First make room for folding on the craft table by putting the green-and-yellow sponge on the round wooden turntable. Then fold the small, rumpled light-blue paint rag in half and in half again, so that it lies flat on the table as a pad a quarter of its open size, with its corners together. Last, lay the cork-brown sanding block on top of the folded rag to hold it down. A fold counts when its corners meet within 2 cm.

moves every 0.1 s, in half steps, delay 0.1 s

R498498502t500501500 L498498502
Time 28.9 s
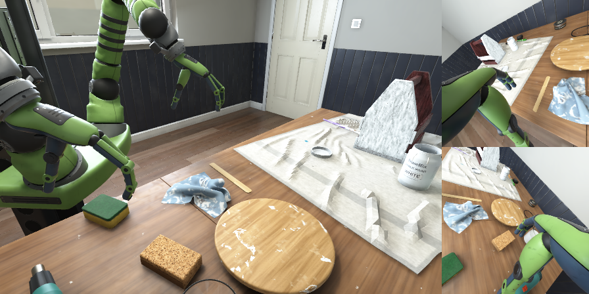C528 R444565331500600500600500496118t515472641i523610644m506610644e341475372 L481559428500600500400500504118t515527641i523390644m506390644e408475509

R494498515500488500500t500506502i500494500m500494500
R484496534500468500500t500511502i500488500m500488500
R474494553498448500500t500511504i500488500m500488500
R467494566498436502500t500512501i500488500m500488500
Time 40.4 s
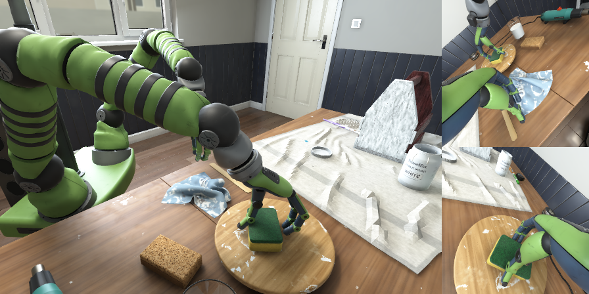C528 R524597343497600500600503496078t515494644i523588644m507588644e411517365 L483592412497600507458493590027t515480647i523439644m506438643e431520516

hold
hold
L496498502
hold
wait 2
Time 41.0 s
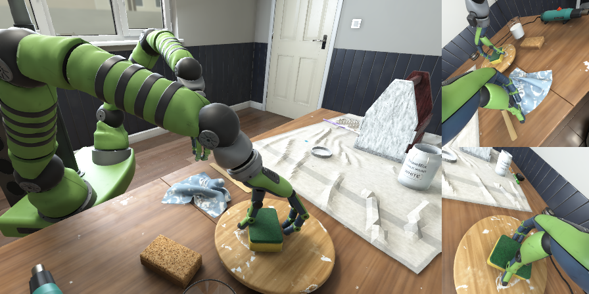C528 R524597343497600500600503496078t515495644i523588644m507588644e411517365 L483592413497600507458493590027t515480647i523439644m506438643e431520516

R498474502
R496448502t500503501i500497500m500497500
R487416510t500508502i500492500m500491500
R468406522500502500500t500512502i500488500m500488500
R433428544500506500500t500511501i500488499m500488499
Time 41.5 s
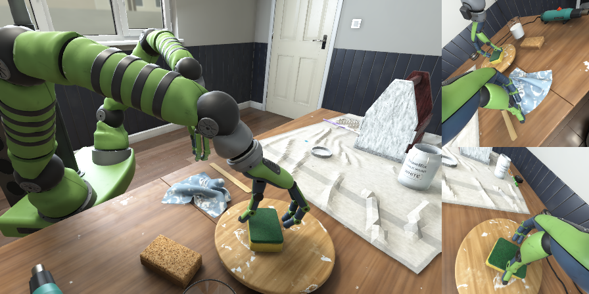C528 R523590343497600500600503495071t515498645i523584644m506584644e409516366 L483592412497600507458493590027t515480647i523439644m506438643e431520516

R399460564500510502500t500511501i500487500m500487500
R376490579500512504500t500512501i500488500m500488500
R369500583500512504500t500501500i500499500m499500500
R367504586500512504500t500506501i500497499m500499499
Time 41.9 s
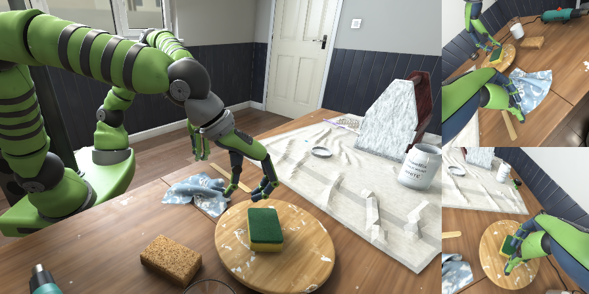C528 R509581353496600500599504491039t515513646i523567644m506567644e392509367 L483592413497600507458493590027t515480647i523439644m506438643e431520516

R367504586500512504500t500501500i500497500m500497500
R369506583500512504500t500504500
R372510581500512504500t500503499i500497500m500496500
R384524574500510504500t500500499i500499500m500499500 L500506498
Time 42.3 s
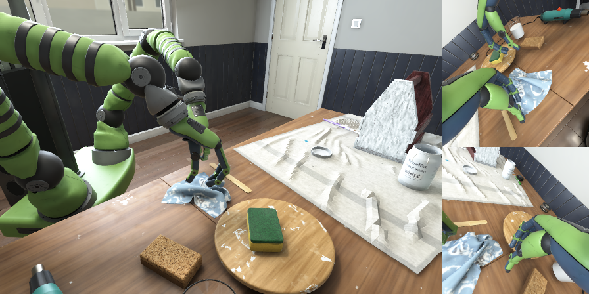C528 R486583367495600501599505484033t515516647i523564644m506564644e370507362 L483592413497600507458493590027t515480647i523439644m506438643e431520516

R399540564500508504500t500507501i500494499m500497499 L501514494
R423556549t500501500i500499500m500499500 L503522490
R446562534 L503522490
R466556522 L503522490
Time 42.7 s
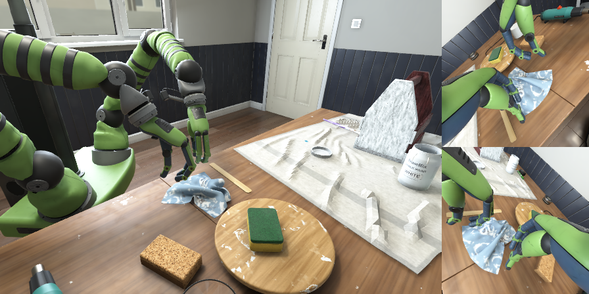C528 R468589378494600501597507478024t515521647i523560643m506562643e356509359 L483594411497600507458493590027t515480647i523439644m506438643e432521515

R479544512 L501520490
R489526507 L501514494
R494512505 L500506498
hold
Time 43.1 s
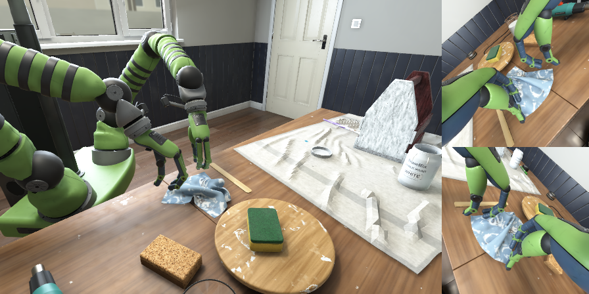C528 R463597381493600501597507478027t515520647i523562644m506562644e354509359 L483598410497600507458493590027t515480647i523439644m506438643e434522513

hold
hold
R500512502 L498512504
R500528502 L500528504
R500542504 L501542506
